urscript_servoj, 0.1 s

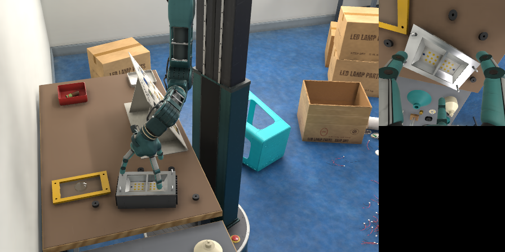R joints -42 3 98 -40 -93 -104, 370 161 123, 0 -1 -100, -78 63 -1, 148, tips 0 -85 152, 73 42 153, -73 42 152. Torso joints 844. Base. Camera 988 1107 1117, -53 -62 -58, -76 65 0
servoj([-0.7261, 0.0442, 1.7127, -0.6988, -1.6149, -1.8216])
rq_move(0)
set_thumb([0.000, -0.085, 0.152])
set_index([0.073, 0.042, 0.153])
set_middle([-0.073, 0.042, 0.152])
set_torso([0.844])
set_base([0.000, 0.000, 0.0000])

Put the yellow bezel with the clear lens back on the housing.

servoj([-0.6795, 0.0406, 1.7188, -0.6811, -1.5815, -1.8624])
rq_move(9)
set_thumb([0.000, -0.076, 0.152])
set_index([0.068, 0.039, 0.153])
set_middle([-0.068, 0.039, 0.152])
set_base([0.000, 0.000, 0.0002])
